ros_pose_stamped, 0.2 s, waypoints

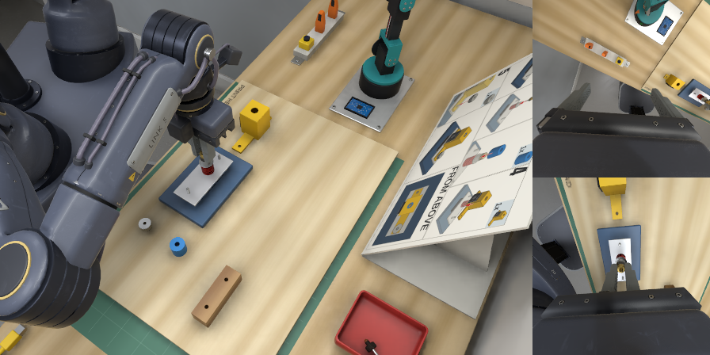R 405 -119 864, 0 0 -100, 92 -39 0, 13. L 512 253 1021, 0 0 -100, 0 -100 0, 110. Base. Camera 604 -531 1459, -12 53 -84, 98 19 -2
right_pose: {position: {x: 0.4049, y: -0.1193, z: 0.8642}, orientation: {x: -0.834, y: -0.551, z: 0.001, w: 0.002}}
right_gripper: {position: 0.0130}
left_pose: {position: {x: 0.5124, y: 0.2525, z: 1.0211}, orientation: {x: 1.000, y: 0.000, z: -0.001, w: 0.000}}
left_gripper: {position: 0.1100}
base: {forward: 0.0000, left: 0.0000, turn_left: 0.000}

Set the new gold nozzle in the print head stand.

right_pose: {position: {x: 0.4042, y: -0.1193, z: 0.8583}, orientation: {x: -0.865, y: -0.502, z: -0.001, w: -0.001}}
right_gripper: {position: 0.0004}
left_pose: {position: {x: 0.5124, y: 0.2522, z: 1.0211}, orientation: {x: 1.000, y: 0.000, z: 0.000, w: 0.000}}
